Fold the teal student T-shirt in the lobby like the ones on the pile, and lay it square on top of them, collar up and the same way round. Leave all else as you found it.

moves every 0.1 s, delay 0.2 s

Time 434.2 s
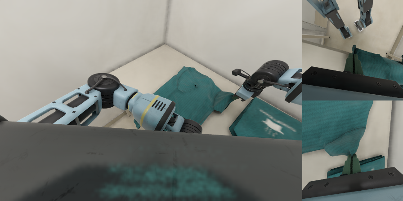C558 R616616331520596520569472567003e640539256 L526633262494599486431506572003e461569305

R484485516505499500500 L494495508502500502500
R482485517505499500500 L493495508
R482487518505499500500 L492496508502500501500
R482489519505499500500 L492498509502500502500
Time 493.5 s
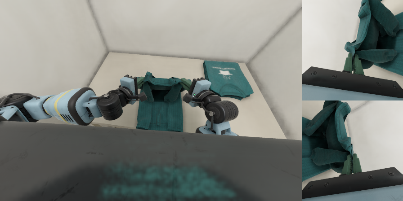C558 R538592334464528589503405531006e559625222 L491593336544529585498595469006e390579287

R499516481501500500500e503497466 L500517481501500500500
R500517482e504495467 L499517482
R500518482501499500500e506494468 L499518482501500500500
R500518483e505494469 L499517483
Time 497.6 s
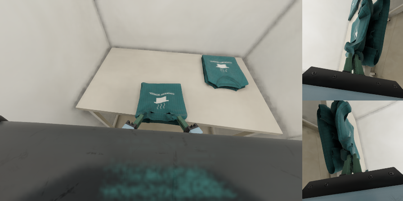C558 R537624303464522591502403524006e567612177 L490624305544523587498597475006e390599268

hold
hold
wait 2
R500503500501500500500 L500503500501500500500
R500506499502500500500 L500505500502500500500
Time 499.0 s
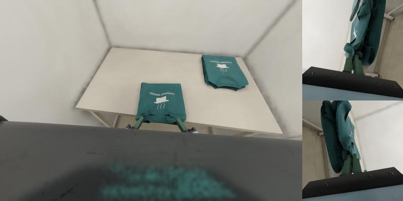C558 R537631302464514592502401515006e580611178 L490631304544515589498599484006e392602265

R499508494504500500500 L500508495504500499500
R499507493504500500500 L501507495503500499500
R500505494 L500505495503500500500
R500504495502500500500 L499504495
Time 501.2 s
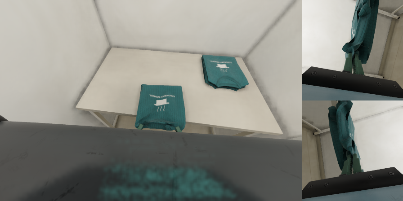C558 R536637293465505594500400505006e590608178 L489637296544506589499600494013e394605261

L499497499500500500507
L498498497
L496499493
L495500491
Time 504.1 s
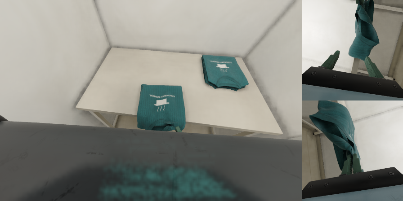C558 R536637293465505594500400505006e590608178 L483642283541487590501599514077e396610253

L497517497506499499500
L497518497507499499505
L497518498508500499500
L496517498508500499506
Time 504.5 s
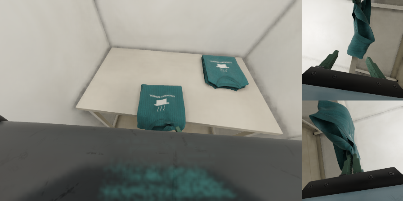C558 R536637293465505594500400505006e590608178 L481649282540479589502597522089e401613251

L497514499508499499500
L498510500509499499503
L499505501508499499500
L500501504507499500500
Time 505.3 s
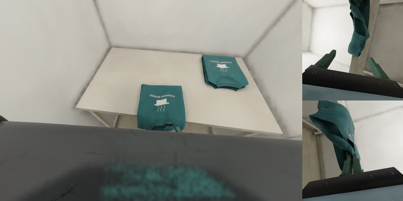C558 R536637293465505594501400505006e590608178 L481655285538458582504590544098e412618250

L505496518504500499500
L504496515503500500500
L504496512
L503496508
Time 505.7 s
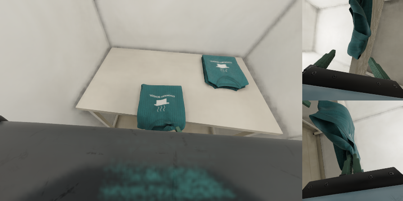C558 R536637293465505594501400505006e590608178 L483653293537452580505587549101e415618254

L503495508
L504494510
L505494511
L505494511
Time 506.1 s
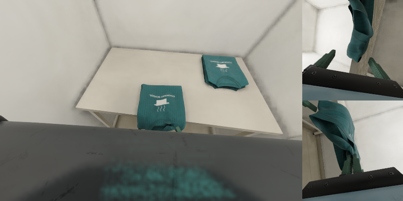C558 R536637293465505594500400505006e590608178 L484651297537452580505587550101e415617256

L505493511
L505493511
L505494511
L505494510
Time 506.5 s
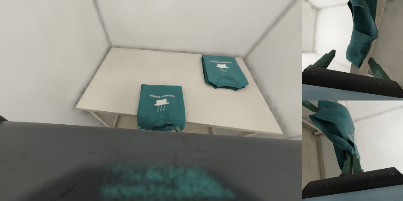C558 R536637293465505594500400505006e590608178 L486648302537452580505587549101e415616259

L504495508
L503496507
hold
hold
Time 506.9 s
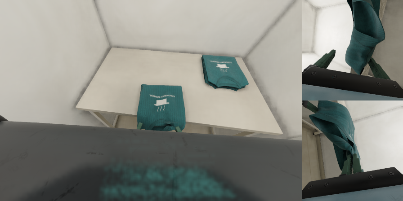C558 R536637293465505594500400505006e590608178 L488646306537452580505587550101e415616261

hold
L500500501499500500503
L501499504497500500503
L501499506496500501495
L501499506496500501500
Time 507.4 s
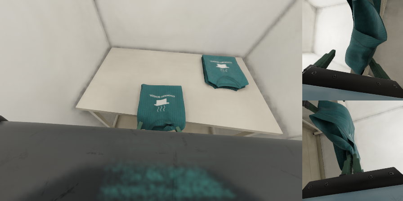C558 R536637293465505594500400505006e590608178 L489646307537453580505587548104e415615262

L501499505496500500493
L501498505495500500500
L500498506495500501500
L500498506496500501500
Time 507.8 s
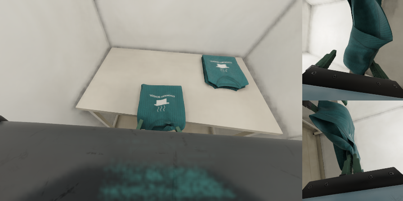C558 R536637293465505594500400505006e590608178 L489645309537459583504590543096e412614263

L500499503497500500492
L500499498
L500499494499500500491
L500499494e499499501
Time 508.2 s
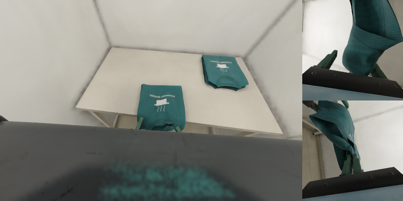C558 R536637293465505594500400505006e590608178 L489644311537464586504593537088e411613263

L499499495500500500486
L499498496
L500496495501500500480
L500500500500500500500
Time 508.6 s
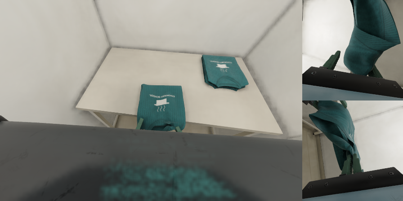C558 R536637293465505594501400506006e590608178 L489644309537465586503593536068e410613263

hold
hold
hold
hold
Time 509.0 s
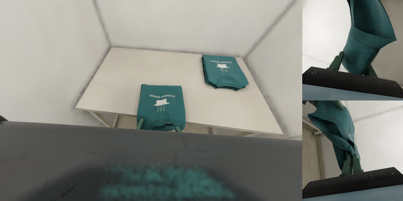C558 R536637293465505594500400505006e590608178 L489646309538468587503594534054e410613263

L500493497503500499506
L500493497503500499504
hold
hold
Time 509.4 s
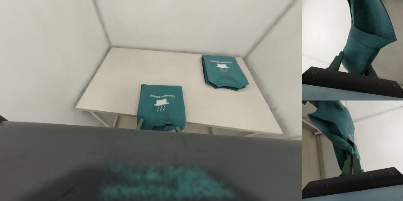C558 R536637293465505594501400506006e590608178 L489646309538468587503594533053e410613263

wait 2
L500493497504499499514
L500493495
L499496494503500499496
L499500494501500499488
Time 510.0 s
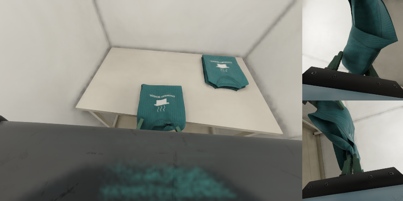C558 R536637293465505594500400505006e590608178 L489645309537466586503593535067e410613263

L499499495
L500498496501500500493
L500497497500500500500
L500496499499500500500
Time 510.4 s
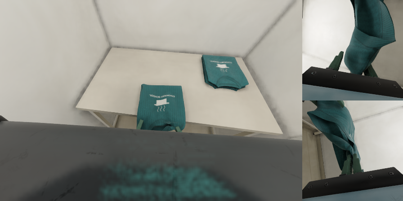C558 R536637293465505594501400506006e590608178 L489644306537465586504593536055e410613262

L500495501499500500488
L500494501498500500500
L500495502498500500490
L500498503497500501490
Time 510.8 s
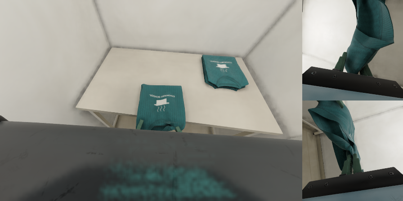C558 R536637293465505594500400505006e590608178 L489642306537467587504594534036e408613262

L500500504496500501495
hold
hold
L501500500500500500490
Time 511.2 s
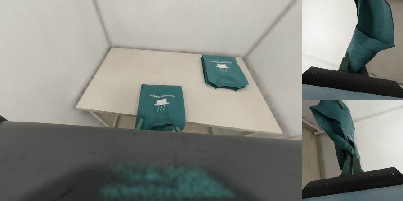C558 R536637293465505594500400505006e590608178 L489642307537471588503595530021e406612262

hold
hold
hold
L500499500500500500494
L500499500500500500494
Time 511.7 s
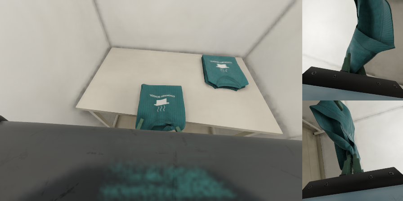C558 R536637293465505594500400505006e590608178 L489642307537471588503595530013e407612262

L500500501500500500495
L500500501500500500495
L500500500500500500495
hold
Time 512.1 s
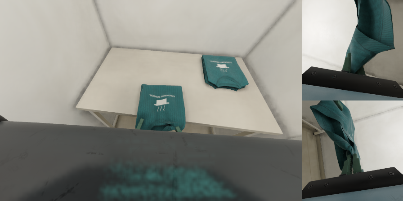C558 R536637293465505594500400505006e590608178 L489642308537471588503595530009e406612262

hold
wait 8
R500499500500500500514
R500497500500500500528
R500496500
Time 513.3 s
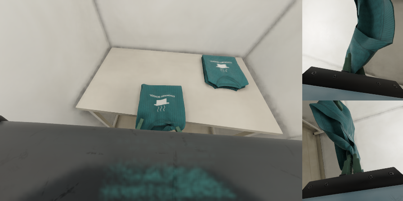C558 R536637293465505594500400506013e590608178 L489642307537471588503595530009e406612262

R500496499500500500507
R502498496
R503499492
R504500489
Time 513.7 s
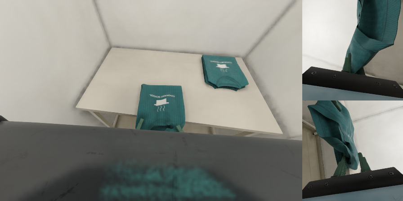C558 R536635292465505594500400506034e590607177 L489642307537471588503595530009e406612262

R504500488500500500505
R504500488
R505500488501500500509
R504501488503501500500
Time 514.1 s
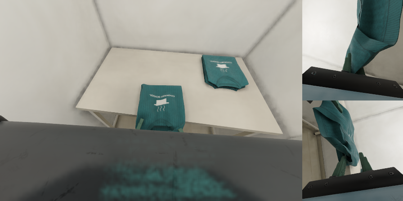C558 R538635287465505593500400506039e593603174 L489642307537471588503595530009e406612262

R503502489505502500511
R503503490507502500500
R503505490507502499510e507501507
R502508491507502499500e507503508
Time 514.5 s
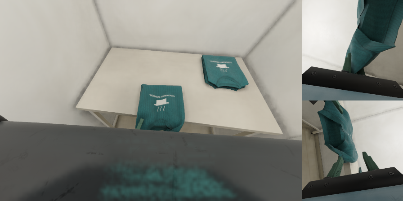C558 R540636282467499594500400499059e597602174 L489642307537471588503595530009e406612262

R502510492507502499508e504505509
R502510494506502500500e502506510
R501509495505502500505e501506510
R500509496505501499500e501506510
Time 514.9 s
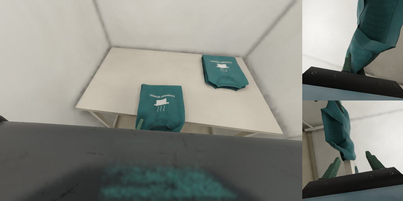C558 R541640279470489595499401488077e599603177 L489641307537471588503595530009e406612262

R500508497504501499500e500506509
R500505499502501500500
hold
hold
